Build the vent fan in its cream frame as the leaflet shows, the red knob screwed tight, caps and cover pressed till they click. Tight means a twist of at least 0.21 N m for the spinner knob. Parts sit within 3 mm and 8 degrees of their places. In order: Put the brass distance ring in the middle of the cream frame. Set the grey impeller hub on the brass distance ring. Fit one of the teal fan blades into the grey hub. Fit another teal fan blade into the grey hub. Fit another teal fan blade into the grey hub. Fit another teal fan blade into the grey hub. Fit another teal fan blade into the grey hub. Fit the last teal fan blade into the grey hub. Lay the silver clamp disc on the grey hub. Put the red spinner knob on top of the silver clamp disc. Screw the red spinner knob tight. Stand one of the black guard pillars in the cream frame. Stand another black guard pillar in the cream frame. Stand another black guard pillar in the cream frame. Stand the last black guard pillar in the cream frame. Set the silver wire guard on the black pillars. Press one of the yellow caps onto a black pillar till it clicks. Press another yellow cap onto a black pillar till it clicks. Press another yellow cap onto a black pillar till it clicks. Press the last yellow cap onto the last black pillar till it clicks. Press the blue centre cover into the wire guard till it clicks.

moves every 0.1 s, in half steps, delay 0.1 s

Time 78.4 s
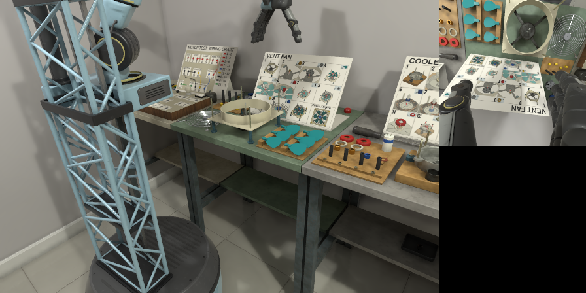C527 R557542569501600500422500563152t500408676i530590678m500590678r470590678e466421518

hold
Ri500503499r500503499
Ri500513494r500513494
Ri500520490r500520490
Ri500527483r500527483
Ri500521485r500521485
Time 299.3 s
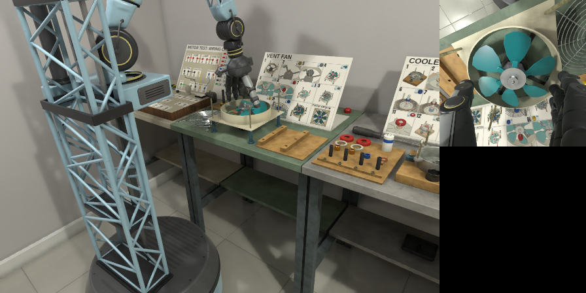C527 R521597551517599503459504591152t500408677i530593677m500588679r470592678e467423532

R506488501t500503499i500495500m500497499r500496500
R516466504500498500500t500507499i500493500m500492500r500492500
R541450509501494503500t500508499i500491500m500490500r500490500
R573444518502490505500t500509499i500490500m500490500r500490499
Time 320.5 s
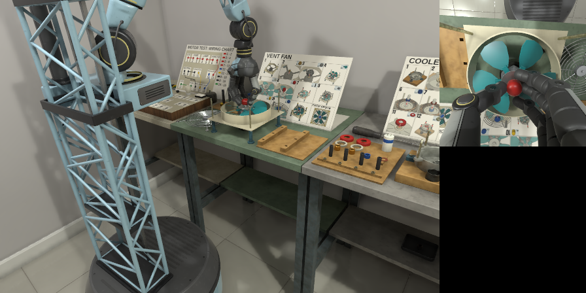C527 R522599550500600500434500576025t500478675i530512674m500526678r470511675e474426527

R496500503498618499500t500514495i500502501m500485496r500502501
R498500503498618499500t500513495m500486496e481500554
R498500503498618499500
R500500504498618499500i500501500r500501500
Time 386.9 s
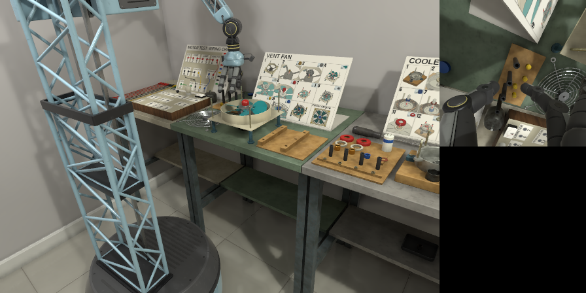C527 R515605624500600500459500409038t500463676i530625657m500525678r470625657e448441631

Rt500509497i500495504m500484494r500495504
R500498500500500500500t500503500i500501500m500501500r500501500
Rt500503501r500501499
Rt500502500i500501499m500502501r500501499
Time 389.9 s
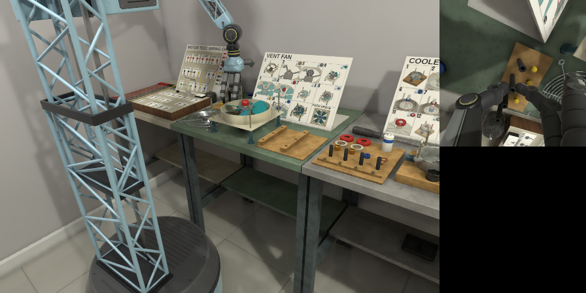C527 R516610625500600500460500408009t500482675i530606672m500514678r470612667e449446631

R504446461500508500500r500493504e499456493
R508446429500514500500r500493504
R520444403500514500500
R537442393r500495502e553446468
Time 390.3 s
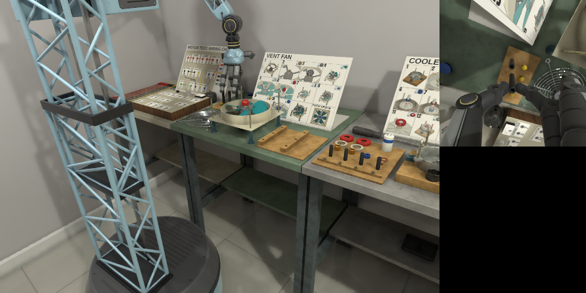C527 R516599618501600500456500410009t500482675i530602674m500514678r470603673e449436629

R553444397499502502500e555458467
R564446403499496502500r500497501e558468466
R568450403499494502500r500497501e562474464
R570452399499492502500e566476459
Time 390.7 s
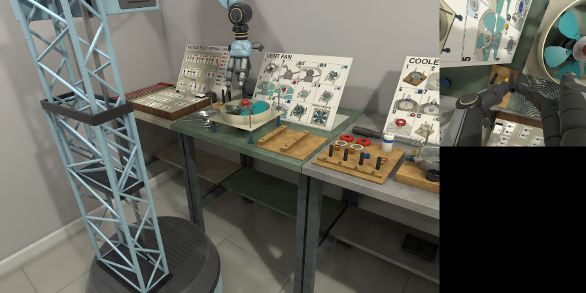C527 R526588596501600501453501412009t500482675i530602674m500514678r470597675e461426622

R571456398499492502500e567480457
R570458399500492500500e567484455
R570460399500492500500e566486452
R570458399500492500500e565486449
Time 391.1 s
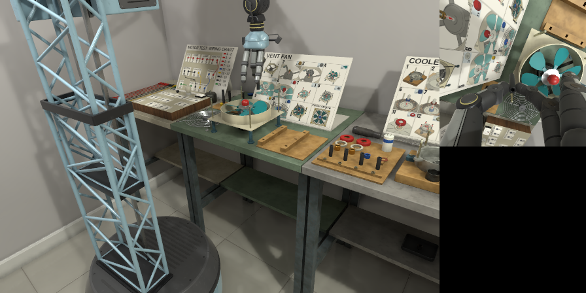C527 R540578576500600500459500409009t500482675i530602674m500514678r470595676e475422613

R566464406500494500500e561490452
R558476418498494499500e553498459
R539494442e539508471
R522514469
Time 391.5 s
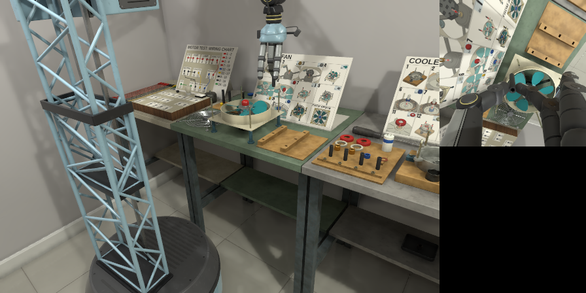C527 R552572558500600501463501407009t500482675i530602674m500514678r470595676e487420603

R509522489
R502514497500500500500
hold
hold
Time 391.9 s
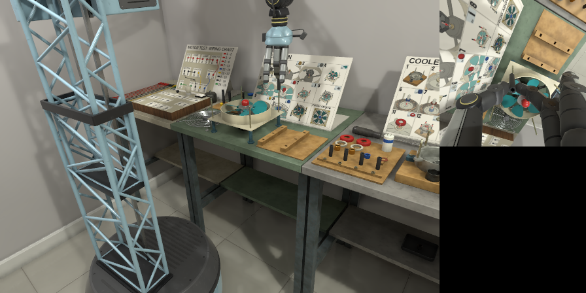C527 R557574552500600500464500407009t500482675i530602674m500514678r470595676e491422601

hold
R499502502496500500500
R500502500493500501500
R500504500
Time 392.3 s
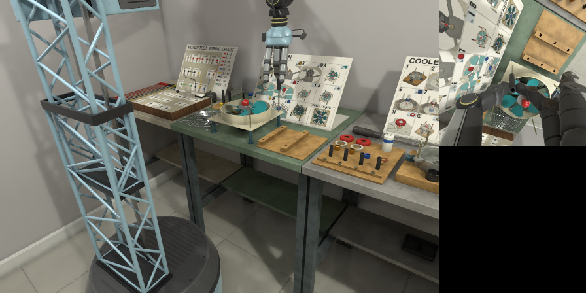C527 R557574552500600499464499407009t500482675i530602674m500514678r470595676e491423601

R500506500
R500510500
R500512500
R499514502
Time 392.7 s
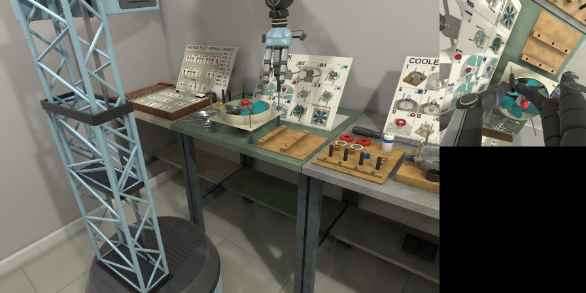C527 R557575552500600497464497407009t500482675i530602674m500514678r470595676e490425603

R500518500
R500526500
R501534498e507526504
R500546500
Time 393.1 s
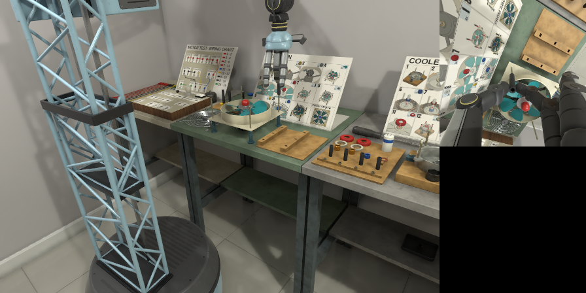C527 R557579552500600497464497407009t500482675i530602674m500514678r470595676e492427602

R500556500
R500560500
R500556500
R500542500e509534500
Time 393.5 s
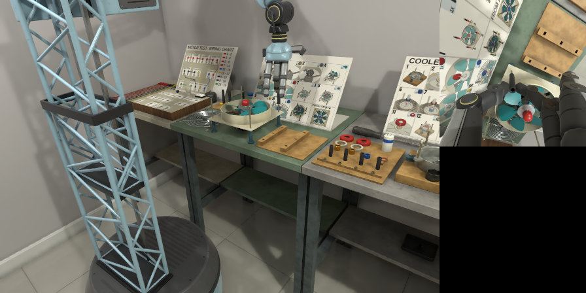C527 R557590552499600497464497407009t500482675i530602674m500514678r470595676e495435602

R498530499
R500520500
R500514500
hold
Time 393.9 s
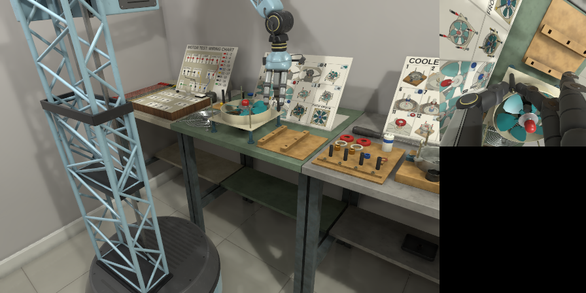C527 R556597552500600497464497407008t500482675i530602674m500514678r470595676e497441602

R500502500
hold
R500500500
Rt500505498i500505497m500491496
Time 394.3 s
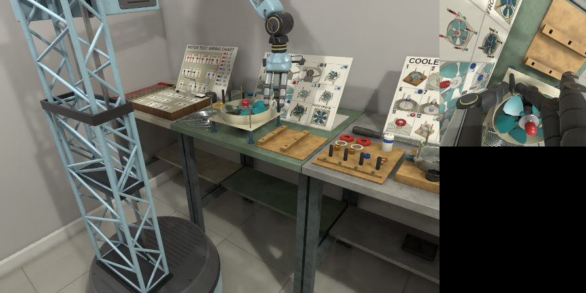C527 R557598552500600497464497407008t500482675i530602674m500514678r470595676e497442601

Rt500502499i500502499m500497499
Rt500499500i500501500m500501500
Ri500499501
Rt500499500m500501500
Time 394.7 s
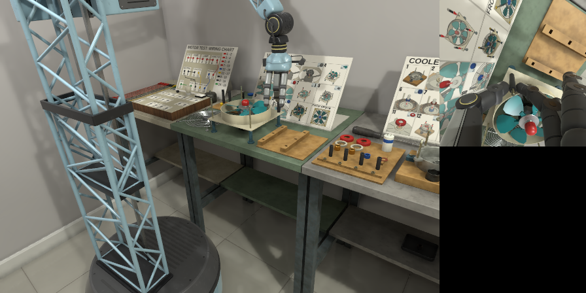C527 R557598552500600497464497407011t500481675i530603674m500516678r470595676e497442602

Rt500499500
Rt500496500i500504497m500504500r500505498
Rt500492500i500509494m500508500r500513493
Ri500515490r500519489
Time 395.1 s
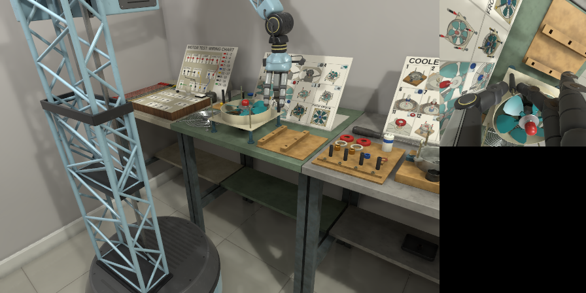C527 R557598552500600497464497407016t500479676i530601675m500518678r470598675e497442602

Rt500496500i500521485r500519488
Rr500515489
Ri500508494r500510492
R500496500i500505495r500506495
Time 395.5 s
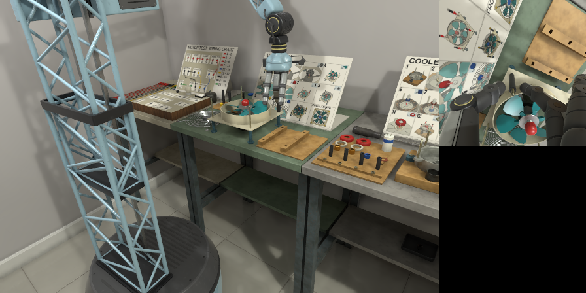C527 R557598552500600497464497407027t500473676i530620662m500524678r470620661e497442602

R499482502i500504496
R493468508
R474464527r500501499
R452472549e451466534
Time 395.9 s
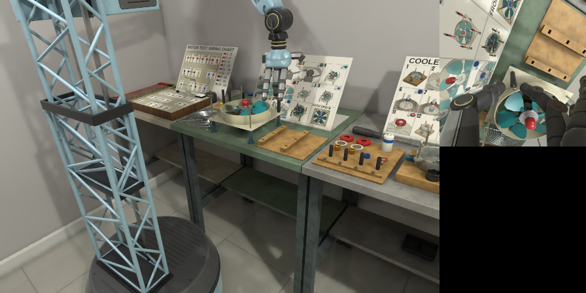C527 R556594553500600497464497407027t500473676i530624658m500524678r470624657e496439602

R435480576500498500500e431468549
R427488594e421474555
R430492608e418476553
R438496614502498501500e421482547
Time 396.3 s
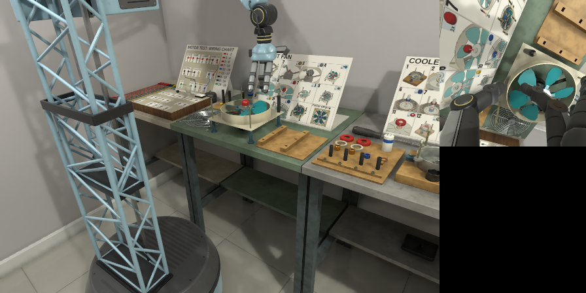C527 R543590569500600497465498407027t500473676i530624657m500524678r470624657e484432610

R444498616i500501500e420488545
R449498616502498501500e421494543
R444506613e423500539
R436514611e425504536
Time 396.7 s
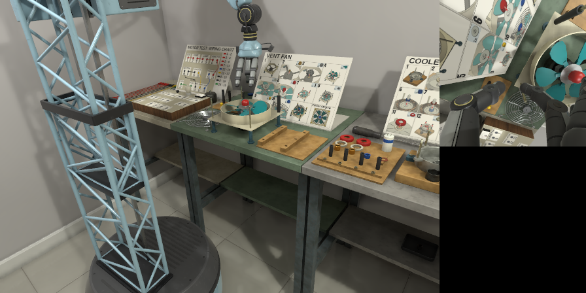C527 R531590593500600498466498406027t500473676i530625657m500524678r470625657e467429620

R430524605503498499500e426510534
R427526601e427516532
R426532599e429520529
R427536601e432526526
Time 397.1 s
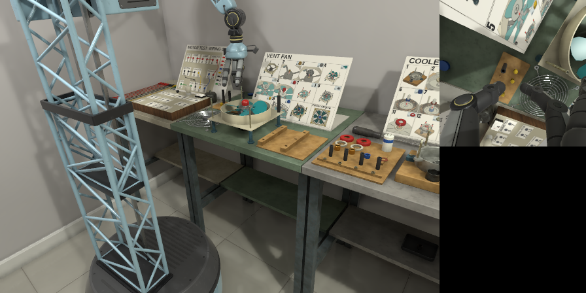C527 R517594615500600499466499406027t500473676i530625657m500524678r470625657e452431628

R431540599502498501500e433530525
R436538597503496499500e437534522
R447532578e449532517
R460524555
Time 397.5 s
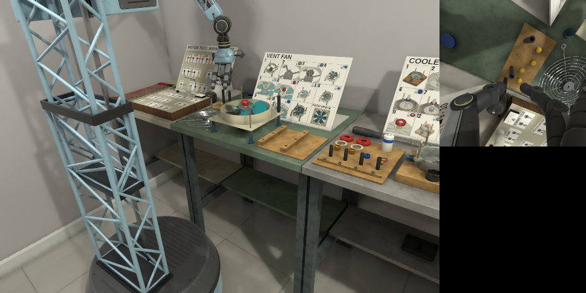C527 R503602635500600500468500405027t500473676i530625657m500524678r470625657e438438633

R480512528
hold
hold
hold
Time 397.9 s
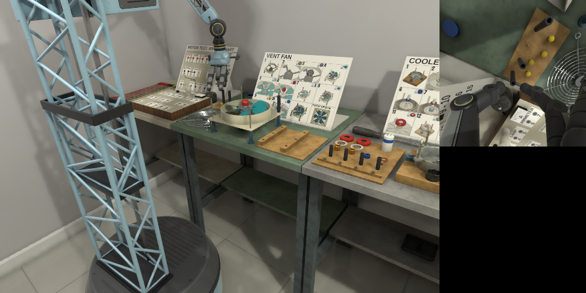C527 R499605641500600500468500405027t500473676i530625657m500524678r470625657e432441635

R498518499500498500500
R498536499
R501540498
R502528501
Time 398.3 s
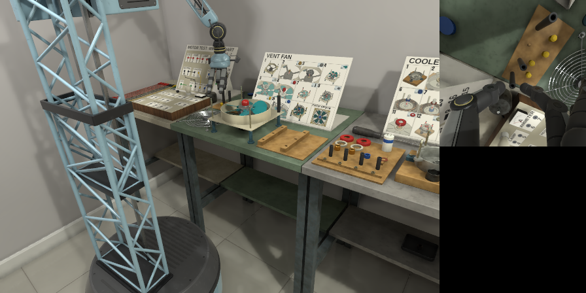C527 R499609640500600500469500405027t500473676i530625657m500524678r470625657e433444635

R500514500
hold
R500500500
hold
Rt500501500m500498500
Rt500505500m500494500
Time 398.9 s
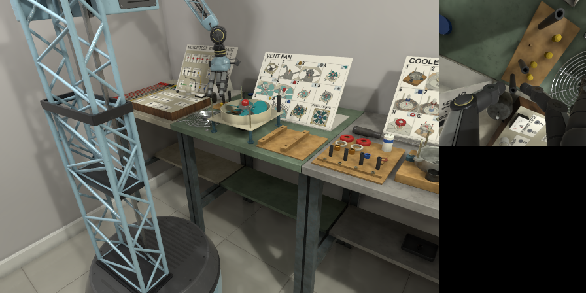C527 R499612641500600500469500405027t500473676i530625657m500524678r470625657e435447635

hold
Rt500504500m500494500
Rt500504500m500494499
Rt500504500m500494499
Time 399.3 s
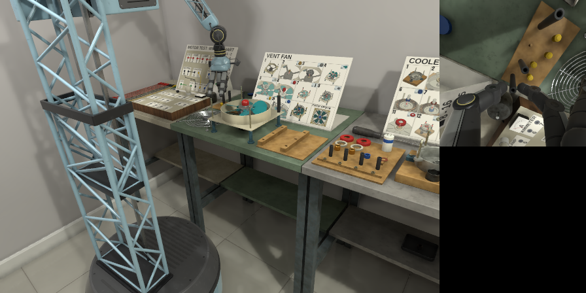C527 R499612640500600500469500405017t500478676i530625657m500519678r470625657e435446635

Rt500504500m500495500
Rt500501500m500499500
Rt500502499i500498502m500495498r500498502
Rt500505498i500494505m500491496r500494505
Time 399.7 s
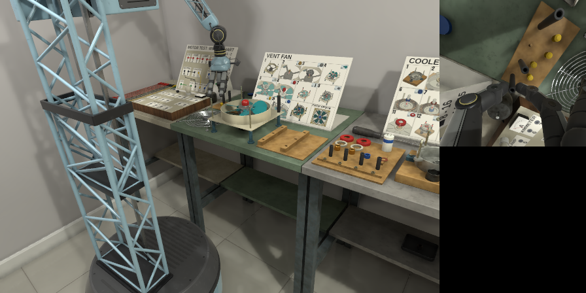C527 R499612640500600500469500405011t500480676i530625657m500515678r470624657e435446635

Rt500507497i500493506m500489495r500493506
Ri500492506r500492506
Rt500507498i500492506m500489496r500492506
Ri500492506r500492506
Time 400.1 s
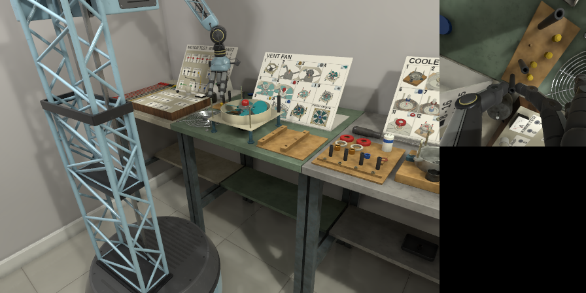C527 R499612640500600500469500405009t500481675i530616664m500514677r470616664e435446635

Ri500492505r500492505
R500496500i500492505r500492505
R500484500i500492505r500492505
R501468498i500492505r500492505e489476499
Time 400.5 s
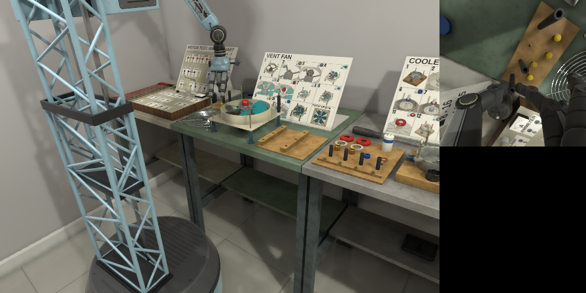C527 R499612641500600500469500405009t500481676i530606670m500514678r470606670e435446635

R500454496i500493504r500492504e488468498
R501450487e491460495
R505444462r500495502e503448490
R511442435499502502500
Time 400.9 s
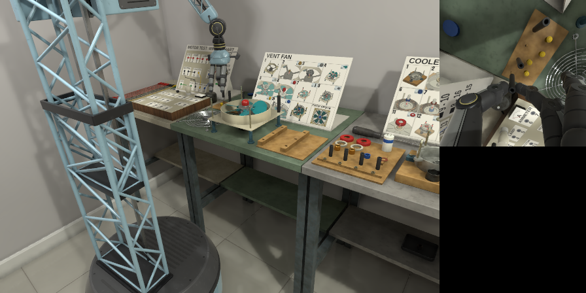C527 R499602639501600500469500405009t500481676i530599675m500514678r470597675e433439634

R520438415
R529438406500502500500i500498500r500498501
R538438404500502500500e541442472
R541440406499504502500i500498501
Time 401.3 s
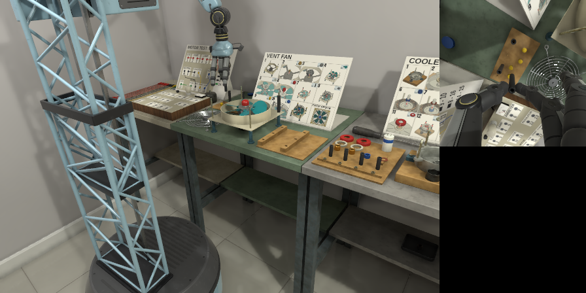C527 R504590621501600501467501406009t500481676i530597675m500514678r470595676e439426630

R543442407t500507497i500498501
R546444406e547456469
R547446405499502502500e544460470
R542448409
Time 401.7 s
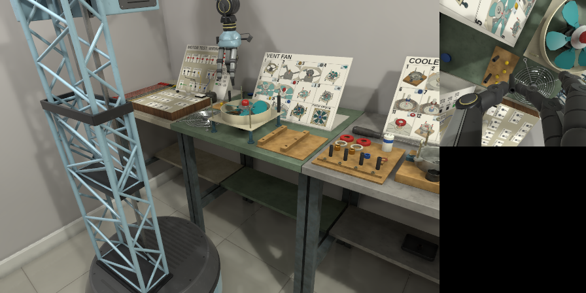C527 R513578602500600501466501406008t500482675i530595676m500514678r470594676e448415623

R535460426498502499500
R528478442498502499500
R517504466
R506522485
